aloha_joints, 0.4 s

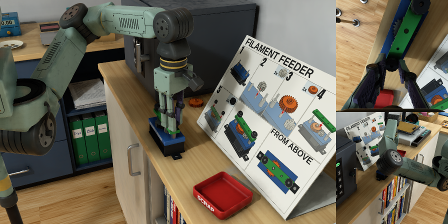R joints -62 115 65 119 56 96 -1, 584 -41 964, 1 0 -100, 89 45 1, 24. Torso joints 562. Base. Camera 343 -724 1405, 27 82 -50, 95 -31 0
[-1.088, 2.013, 1.143, 2.080, 0.982, 1.684, -0.023, 0.20, 0.562, 0.000, 0.000, 0.000]

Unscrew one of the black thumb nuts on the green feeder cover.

[-1.114, 2.063, 1.169, 2.074, 0.945, 1.638, -0.270, 0.00, 0.562, 0.000, 0.000, 0.000]
